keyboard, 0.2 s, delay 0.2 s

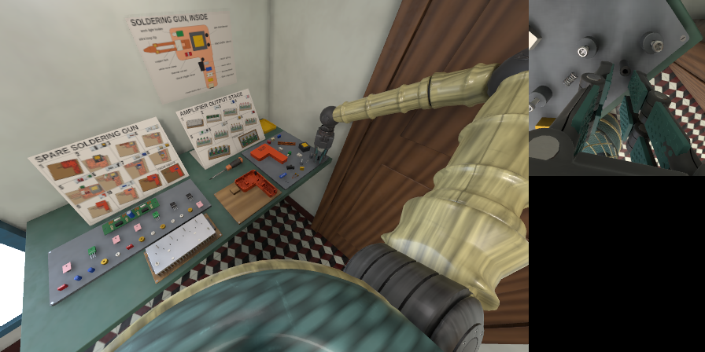R 285 609 701, 1 100 -1, 95 -1 -31, 20. Base. Head -27 47. Camera 1455, 0 73 68, 100 0 0

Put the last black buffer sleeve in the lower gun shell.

> x13
